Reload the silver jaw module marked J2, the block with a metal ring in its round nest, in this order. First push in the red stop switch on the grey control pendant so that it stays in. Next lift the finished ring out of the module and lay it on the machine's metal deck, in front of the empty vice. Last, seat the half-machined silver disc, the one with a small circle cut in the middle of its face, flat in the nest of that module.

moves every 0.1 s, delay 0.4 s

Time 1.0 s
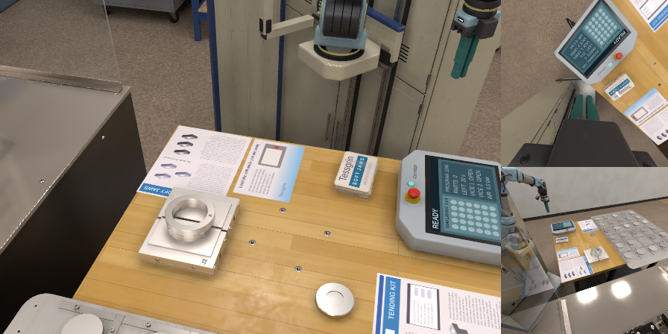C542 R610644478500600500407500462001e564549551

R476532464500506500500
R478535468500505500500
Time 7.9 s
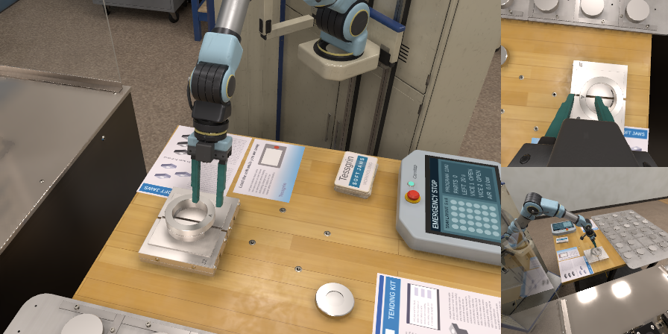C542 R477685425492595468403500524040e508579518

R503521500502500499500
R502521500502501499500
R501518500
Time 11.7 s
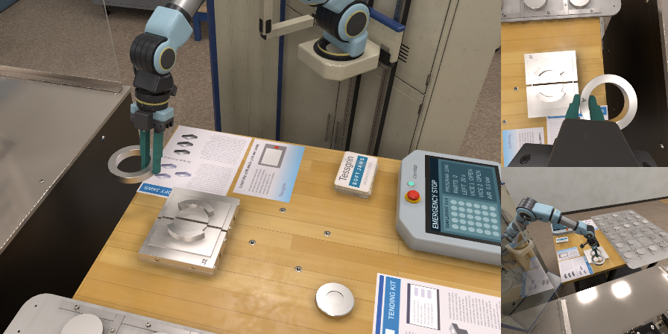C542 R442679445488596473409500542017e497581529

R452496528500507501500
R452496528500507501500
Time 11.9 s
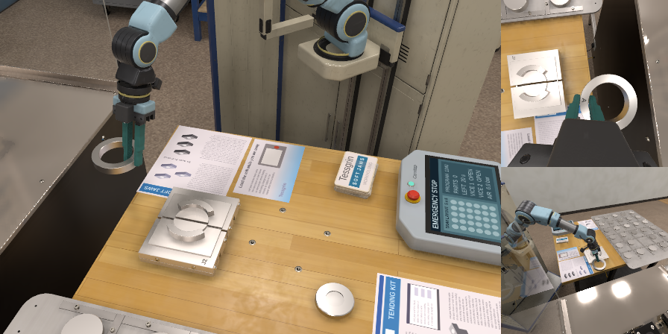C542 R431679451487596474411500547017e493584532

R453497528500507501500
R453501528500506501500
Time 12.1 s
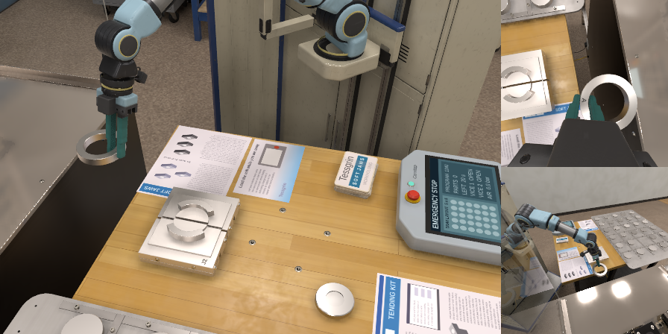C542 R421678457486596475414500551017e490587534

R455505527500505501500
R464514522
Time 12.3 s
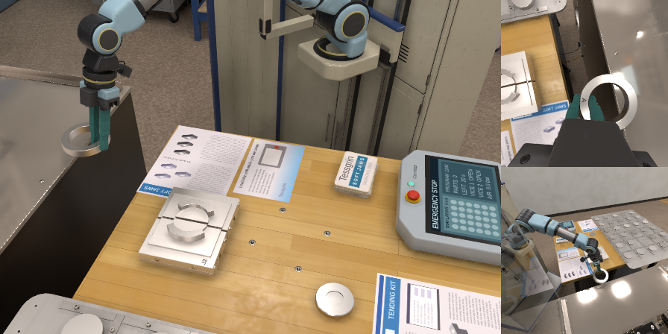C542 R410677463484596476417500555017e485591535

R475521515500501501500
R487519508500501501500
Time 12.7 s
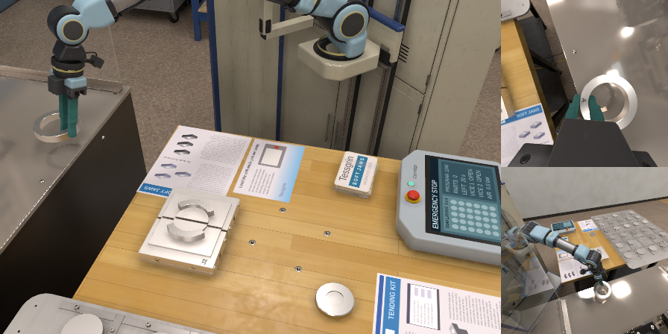C542 R389678475482596477422500563017e476604537

R501507500
R501503501
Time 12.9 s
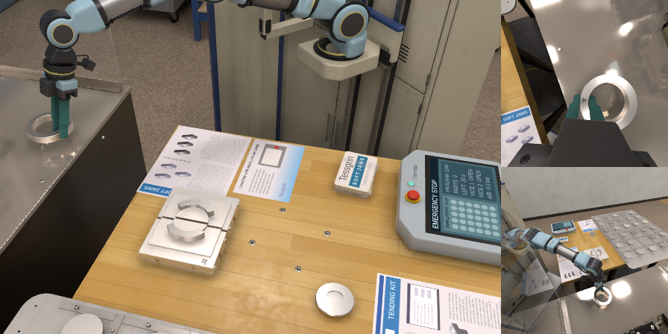C542 R383683478482596477422500563017e473612537

hold
hold
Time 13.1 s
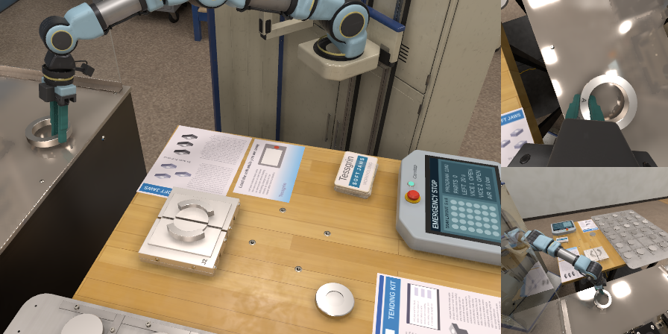C542 R382687479481596477423500564017e472614537

R500500500500500500514
R500499500500500500511
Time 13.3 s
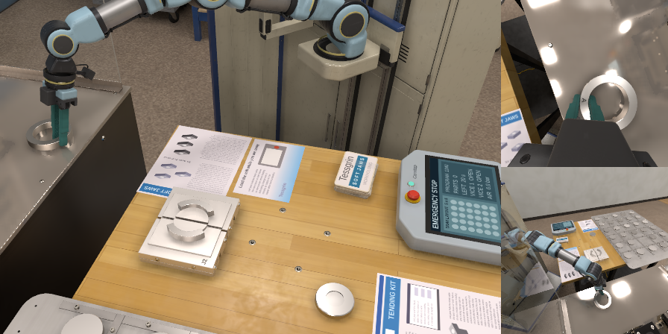C542 R382689479481596477423500564017e472614537

hold
hold
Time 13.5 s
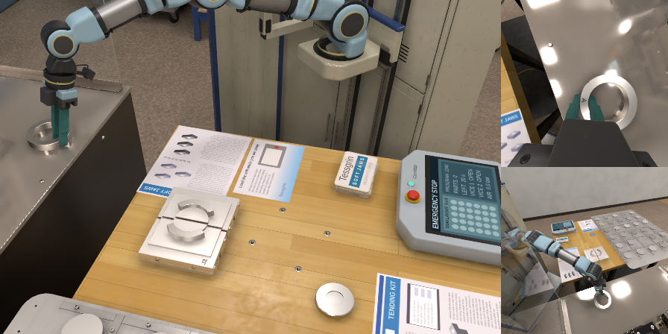C542 R382689479481596477423500564017e472614537

R501499501
hold
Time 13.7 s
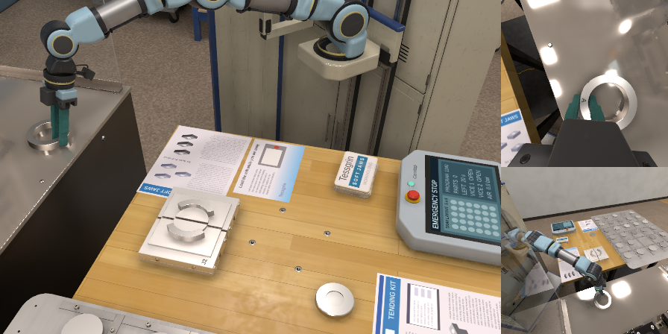C542 R382689479481596477423500564023e472615537

hold
hold
R501488500500500500540
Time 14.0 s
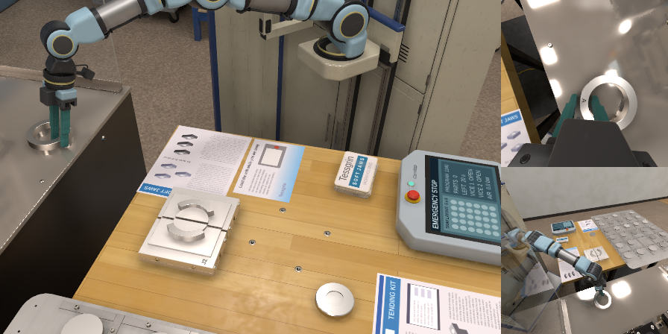C542 R382689479481596477423500564028e472615537

R503478499500500500540
R513471493500499500540
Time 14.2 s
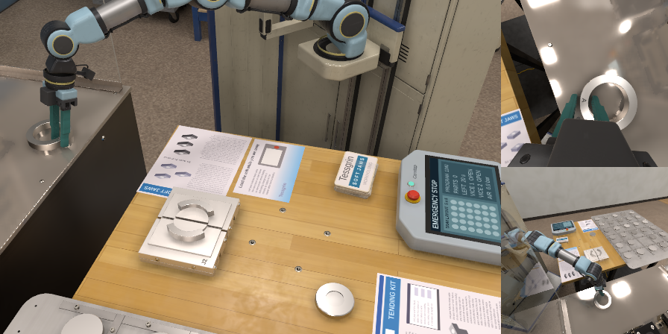C542 R382689479481596477423500564028e472615537

R525472486501498500539e512471501
R537481478501497499500
R544493474501496499500
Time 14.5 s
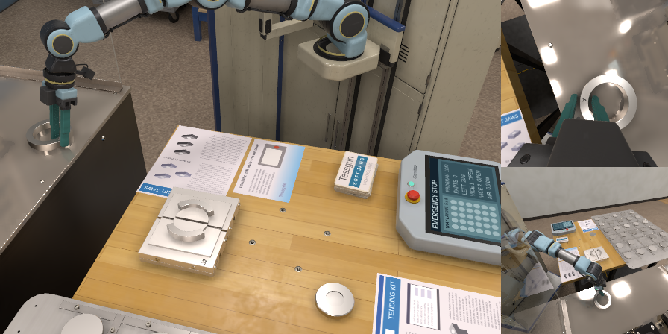C542 R382687479481596477423500564032e472614537

R548500472501496499500
R548503472501496499500
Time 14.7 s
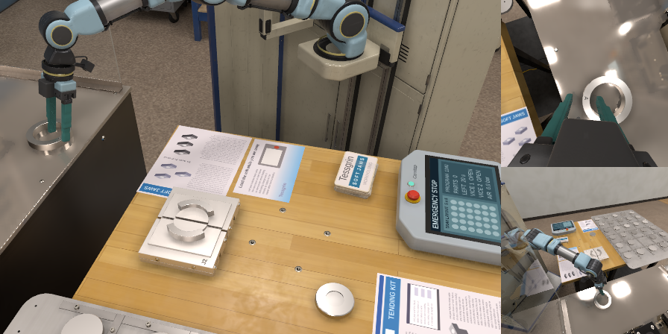C542 R384681477481596477422500563050e474610536

R547504472502496499500
R547504472502496499500
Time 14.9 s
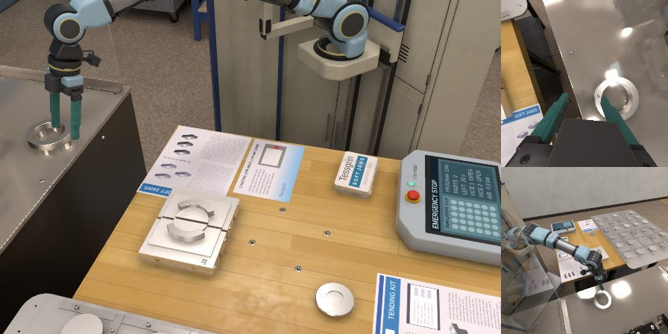C542 R392677473482596478421500561068e477603537

R547504472501495499500
R547504473501495499500
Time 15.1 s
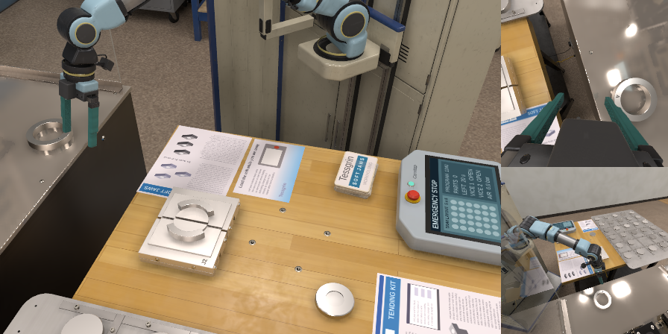C542 R402677467483596478419499559080e482596535

R547504473502496499500
R547504472502496499500
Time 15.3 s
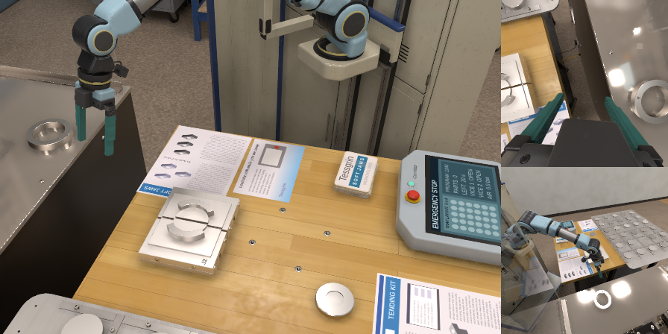C542 R413678460484596479417499556080e487591532

R547503472501496499500e515495486
R547503472501496499500
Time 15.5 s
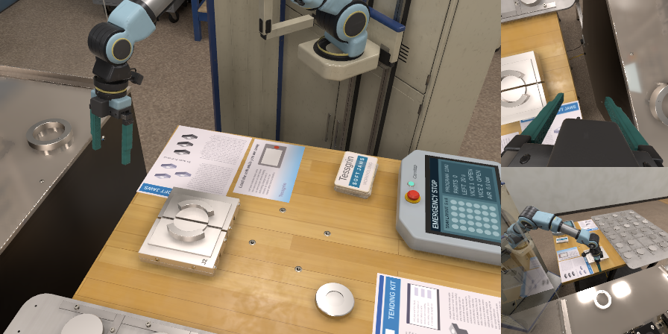C542 R423679454486597479415499553080e491588529

R547504473501495499500
R548504472501495499500
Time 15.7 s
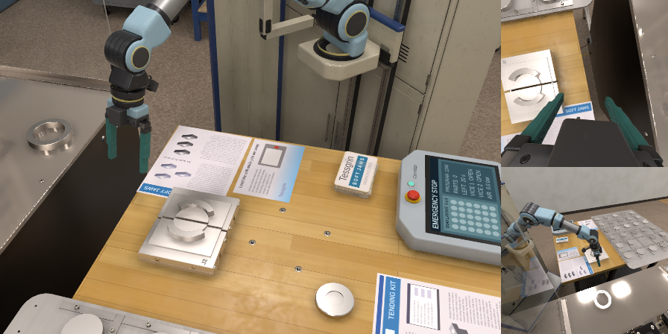C542 R433680448487597480414499551080e495586526

R546503473501496499500
R547504472502496499500
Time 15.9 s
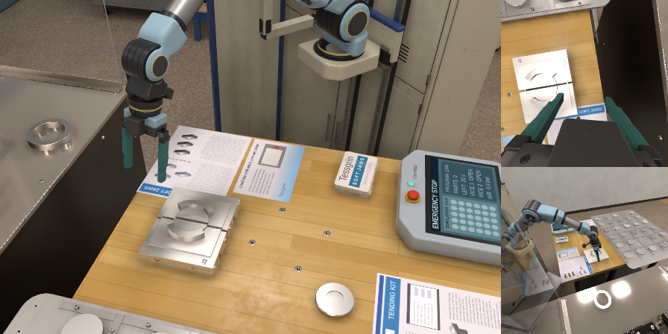C542 R444681442488597481412499548080e499584523

R547504473502496499500
R547504472501496499500
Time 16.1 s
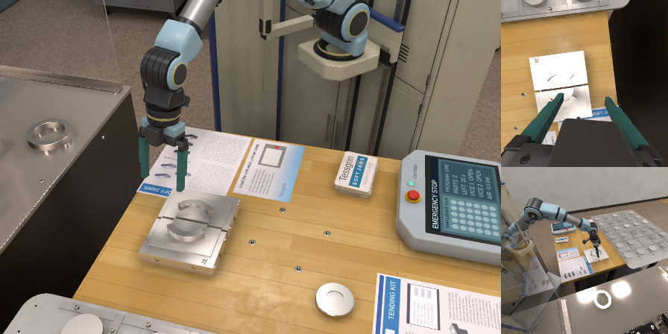C542 R454682435489598481411499545080e502584519

R546504473501495499500
R547504473501495499500
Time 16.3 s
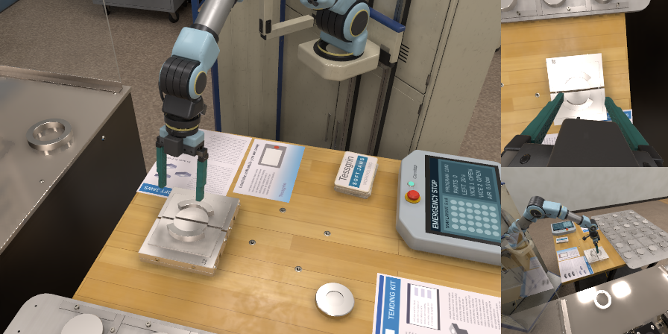C542 R465683429491598482409499542080e506584515

R547503473501496499500e516509480
R547503472501496499500e517512479
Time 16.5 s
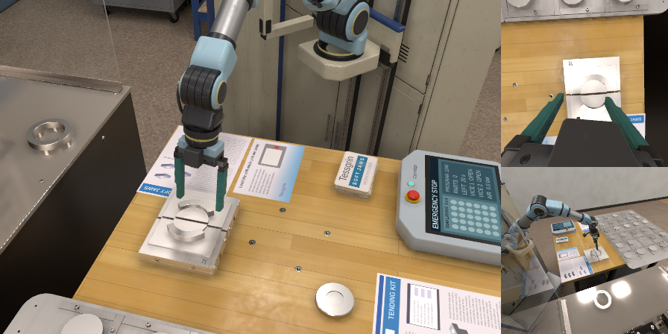C542 R475684423492598483408499539080e511584510

R547504473501496499500e519513478
R547504472501496500500e520515477
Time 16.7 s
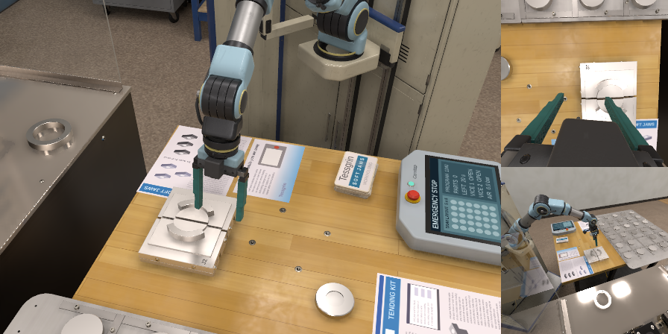C542 R485685417493598484407499536080e515586506

R546504473501496500500
R547504473501496499500
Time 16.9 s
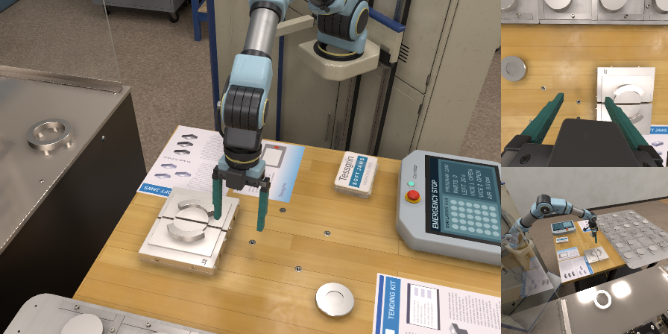C542 R496686411494599484405500533080e518588501

R547506472
R545510473
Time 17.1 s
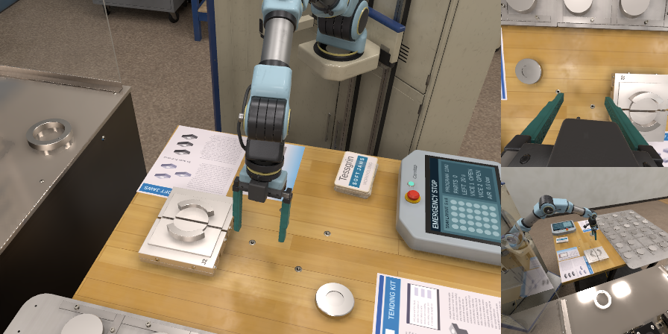C542 R506687404495599485404500530080e523591496

R538518478
R529526483
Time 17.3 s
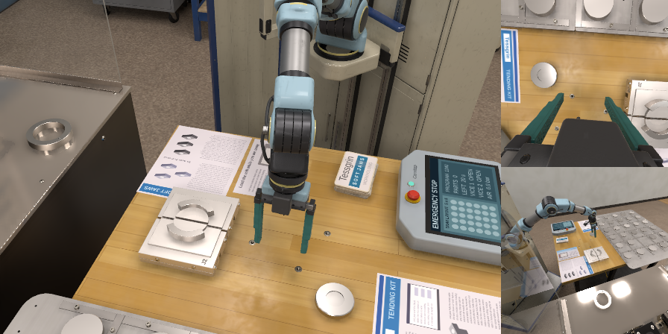C542 R516689398496599486404500527080e527594491

R516526490
R506520496
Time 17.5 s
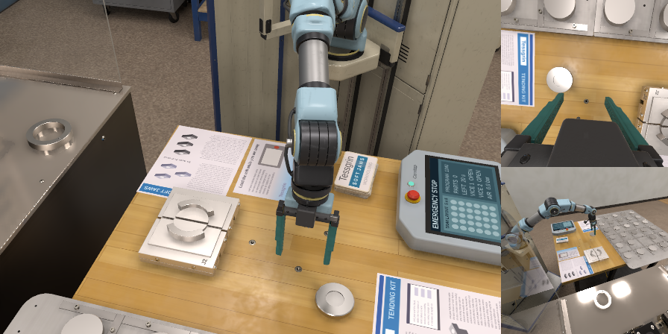C542 R527690392497599487403500525080e533599486

R500510500
hold
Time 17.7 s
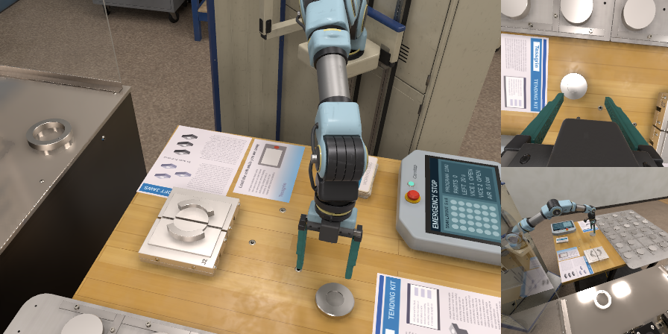C542 R535694387497599487403500525080e538605481

hold
hold
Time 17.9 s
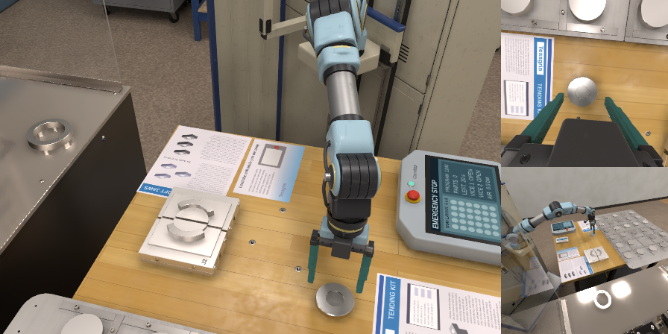C542 R539700384497599487403500525080e541610478

R500499500
hold
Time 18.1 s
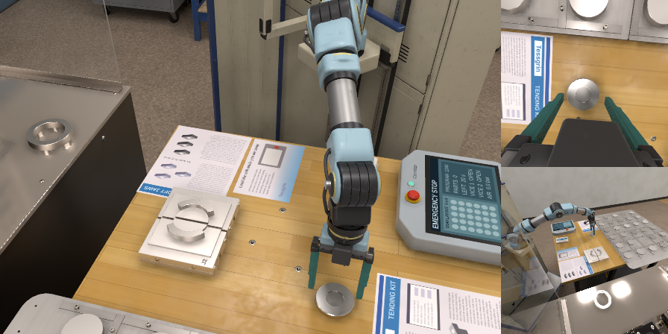C542 R540703384497599487403500525080e541611478

hold
hold
hold
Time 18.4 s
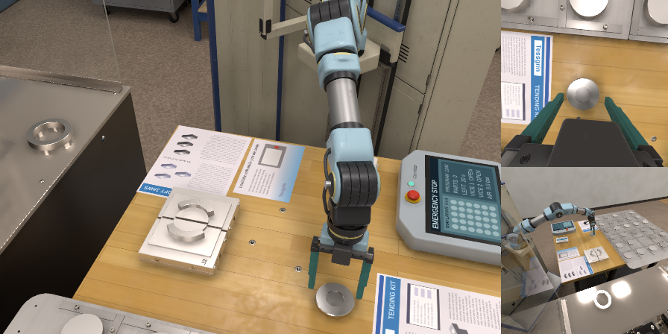C542 R540703384497599487403500525080e541611478

hold
R501503500
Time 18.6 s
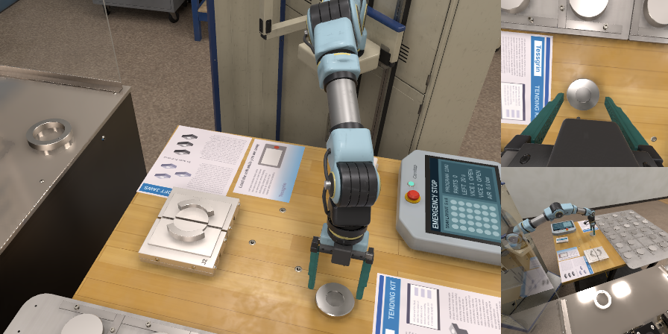C542 R540703384497599487403500525080e541611478

R502508500
R502511500
R501511500
R500509500
R499507501
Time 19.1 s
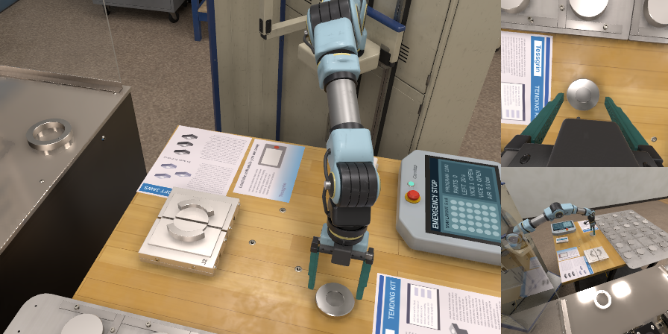C542 R540704384497599486403500525080e541612478

R500506501
R500505501
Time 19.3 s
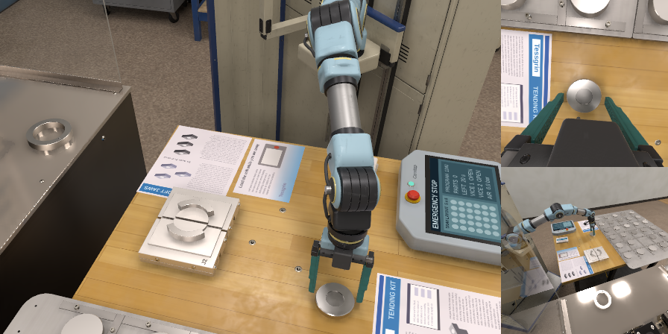C542 R540706384497599487403500525080e541613477

hold
hold
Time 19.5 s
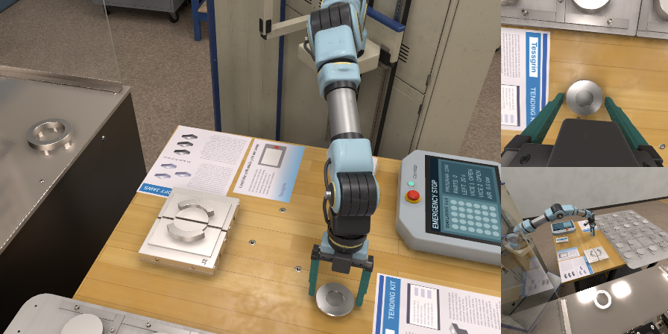C542 R540709383497599487403500525080e541614477

hold
R500499501500500500484
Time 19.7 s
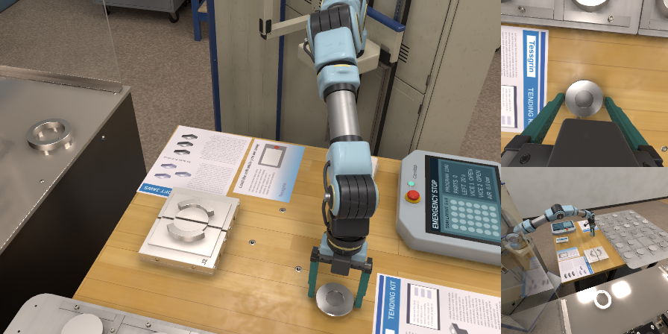C542 R540710384497599487403500525080e541615476

hold
hold
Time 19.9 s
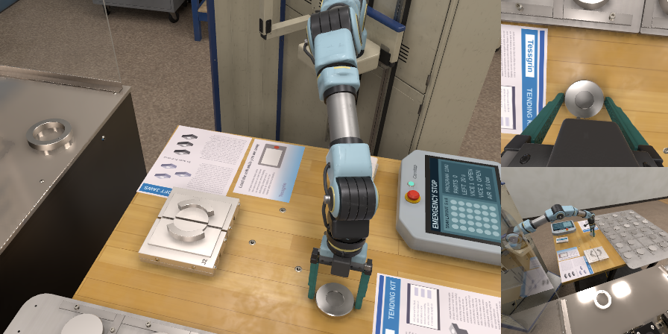C542 R540711384497599487403500525080e541615476

hold
hold
hold
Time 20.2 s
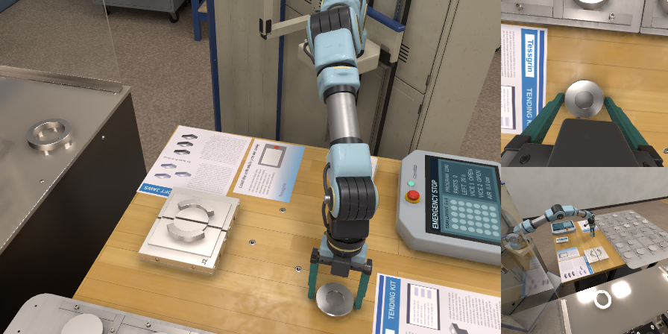C542 R540711384497599487403500525076e541615476

R500488500
R499476501
R497463503
R491456507501500500500
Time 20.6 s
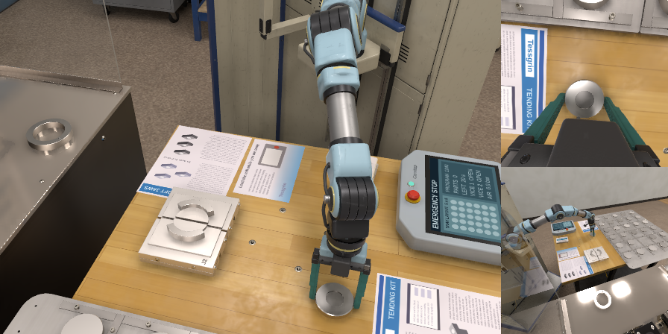C542 R540711384497599487403500525075e541615476

R478462515502500499500
R464475523503500499500
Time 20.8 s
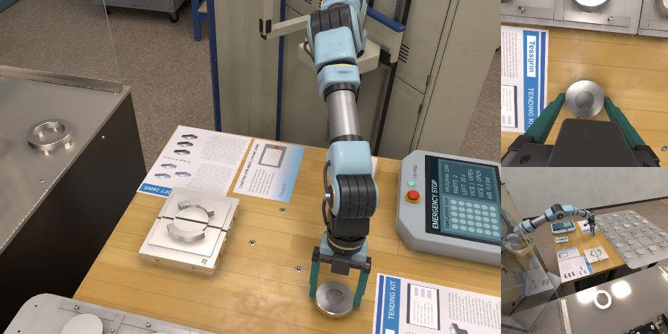C542 R540708383497599487403500525075e541614476

R457488528503500499500e471484517
R456495529503500499500
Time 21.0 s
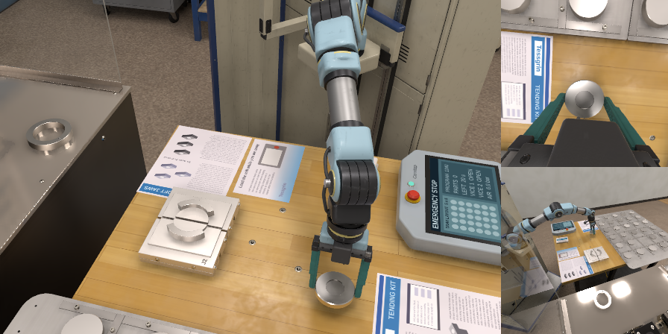C542 R539700384497599487403500525075e541610478

R454497529503500499500
R454497529503500500500
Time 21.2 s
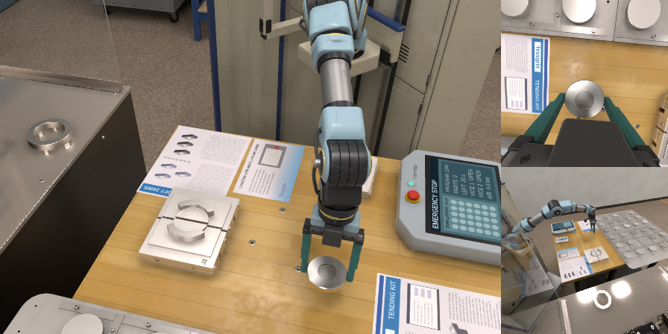C542 R533692388497599488403500525075e539605481

R454497529503500500500
R454498529503500499500
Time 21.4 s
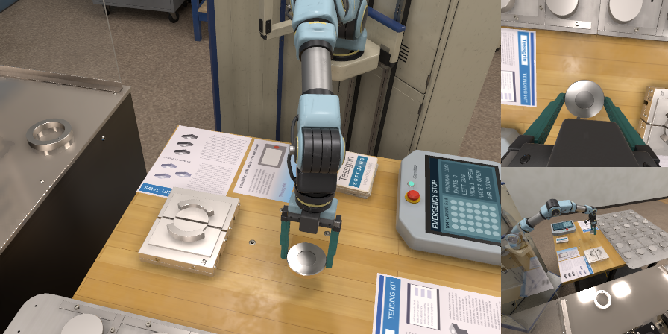C542 R523691394498600491403500525075e533601485

R454498530503500499500
R454497530503500500500
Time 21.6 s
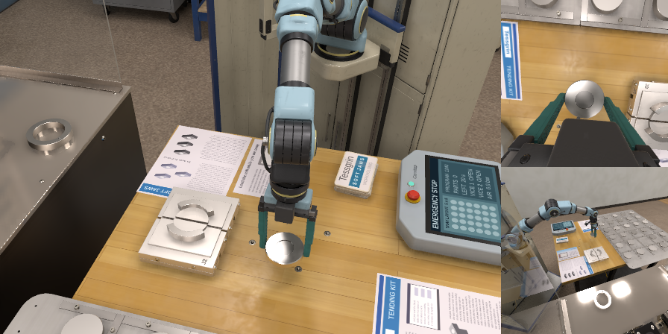C542 R513690400499600493403500525075e527599489

R454497529503500500500
R454498529
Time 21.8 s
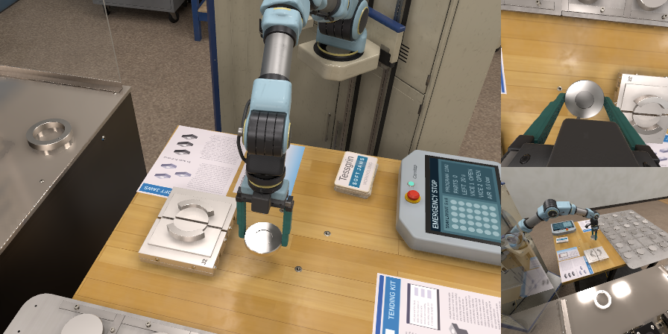C542 R503690407499600495403500525075e522597492

R456500528501500500500e476502516
R461502525501500500500
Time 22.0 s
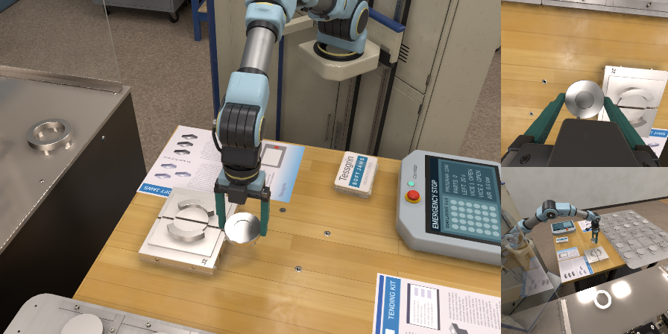C542 R492690413499600497403500525075e516596496

R473507518
R484508510
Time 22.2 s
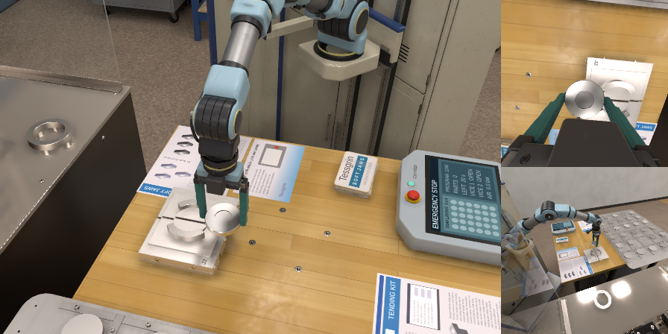C542 R482690419500600499403500525075e512595499

R493505504
hold
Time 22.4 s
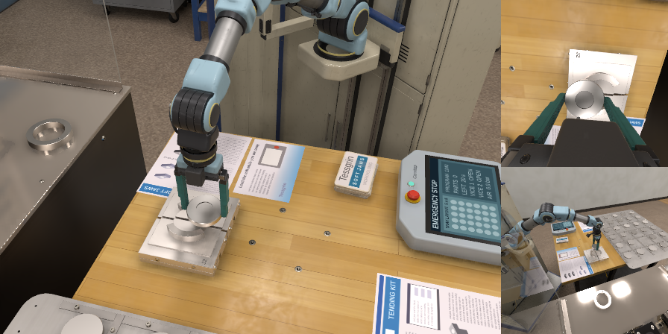C542 R473690425500600500403500525075e507596503

hold
R498501502
